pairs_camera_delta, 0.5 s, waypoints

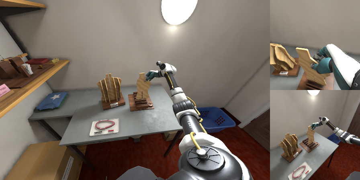R 92 -91 799, -71 62 34, -15 -61 78, 1, tips 15 40 125, 21 56 126, 4 56 125, -13 54 121, -28 53 109. Base. Head -33 36. Camera 696, 1 -79 -61

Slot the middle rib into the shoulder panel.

position x=+0 y=-9 z=-7 rotation rx=-0.1 ry=-0.1 rz=+0.1 grip=-1 thumb thumb_x=+2 thumb_y=+19 thumb_z=-7 index index_x=-1 index_y=-11 index_z=-4 middle middle_x=+0 middle_y=-3 middle_z=-1 ring ring_x=+0 ring_y=-1 ring_z=+0 little little_x=+0 little_y=-1 little_z=+0 | base forward=+0 left=+0 turn_left=+0.0
